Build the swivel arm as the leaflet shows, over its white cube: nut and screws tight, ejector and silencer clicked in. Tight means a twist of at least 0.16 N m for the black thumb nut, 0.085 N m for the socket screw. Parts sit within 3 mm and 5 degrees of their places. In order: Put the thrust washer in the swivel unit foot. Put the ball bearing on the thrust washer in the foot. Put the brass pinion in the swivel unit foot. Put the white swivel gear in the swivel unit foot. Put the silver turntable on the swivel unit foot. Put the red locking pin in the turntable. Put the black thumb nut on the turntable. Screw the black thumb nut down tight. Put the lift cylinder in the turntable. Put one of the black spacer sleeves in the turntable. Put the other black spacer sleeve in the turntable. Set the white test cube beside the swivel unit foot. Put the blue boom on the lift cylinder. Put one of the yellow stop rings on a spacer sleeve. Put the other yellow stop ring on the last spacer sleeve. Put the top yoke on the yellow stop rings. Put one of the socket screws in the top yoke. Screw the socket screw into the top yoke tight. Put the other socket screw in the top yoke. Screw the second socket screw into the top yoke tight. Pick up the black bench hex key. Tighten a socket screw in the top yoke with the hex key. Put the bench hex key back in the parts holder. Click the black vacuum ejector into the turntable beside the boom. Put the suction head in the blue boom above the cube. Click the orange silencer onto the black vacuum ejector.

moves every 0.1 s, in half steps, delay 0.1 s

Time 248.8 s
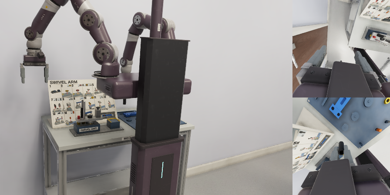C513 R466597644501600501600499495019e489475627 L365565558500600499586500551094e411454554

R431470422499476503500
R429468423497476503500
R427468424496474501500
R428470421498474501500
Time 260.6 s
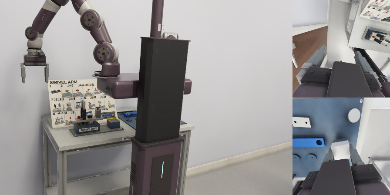C513 R528624707500600501572499570050e530506670 L366564558500600499586501551094e411454554

R431484416498464501500
R431488418498464501500
R431490416498462501500
R433488415498462501500
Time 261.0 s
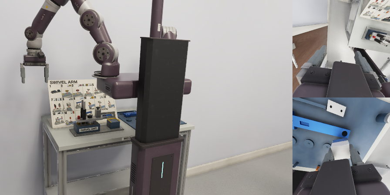C513 R513621689500600501550499587050e518498663 L366565558500600499586501551094e411454554

R433488415498462501500
R431490416498462501500
R431490418498464501500
R432490420498464501500e441488451
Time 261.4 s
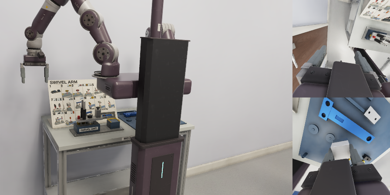C513 R498619671500600501524499597050e505494655 L366565558500600499586500551094e411454554

R433490415498462501500e441490444
R432488414498462501500e439490441
R431488418499464503500e443490439
R433490417499464503500e446492436
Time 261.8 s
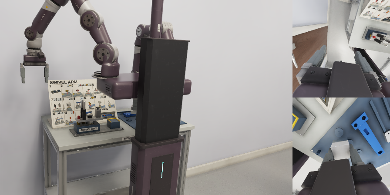C513 R484617653501600500496500600050e492491642 L365565558500600499586500551094e411454554

R431490416500462500500
R431488418500462500500
R431488418499462503500
R433492417497464503500
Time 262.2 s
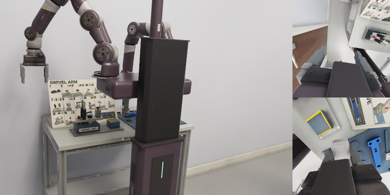C513 R470616638500600501472499596050e483490630 L365565558500600499586500551094e411454554

R441500427498468501500
R452508440498474501500
R473514465498484501500
R492514488
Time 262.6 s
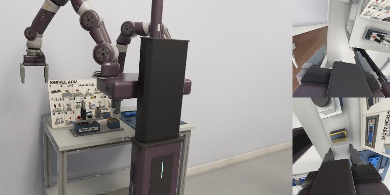C513 R458616622500600500451500587050e475491617 L365565558500600499586500551094e411454554

R500508500
hold
hold
hold
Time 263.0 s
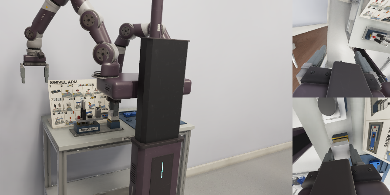C513 R456619621500600499448500586050e474494617 L366565558500600499586500551094e411454554

R504502499
R504508499499500503500
R504510499
R504508501
